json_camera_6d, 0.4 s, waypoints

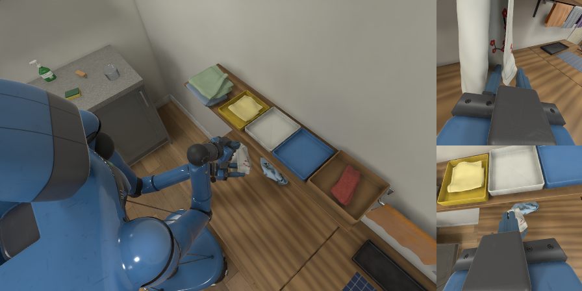R 74 -1 884, 63 -14 76, 67 59 -45, 2. L 115 122 1048, 99 6 12, 2 84 -54, 35. Base. Camera 1138, -9 -54 -84
{"right": {"position": [0.074, -0.001, 0.884], "rotation": [0.383, -0.798, -0.465, 0.674, 0.585, -0.450], "gripper": 0.002}, "left": {"position": [0.115, 0.122, 1.048], "rotation": [0.136, -0.535, -0.834, 0.016, 0.842, -0.538], "gripper": 0.035}, "base": [0.000, 0.000, 0.000]}

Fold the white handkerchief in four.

{"right": {"position": [0.074, -0.001, 0.884], "rotation": [0.383, -0.798, -0.465, 0.674, 0.586, -0.451], "gripper": 0.000}, "left": {"position": [0.115, 0.122, 1.048], "rotation": [0.136, -0.535, -0.834, 0.016, 0.843, -0.538], "gripper": 0.026}, "base": [0.000, 0.000, 0.000]}
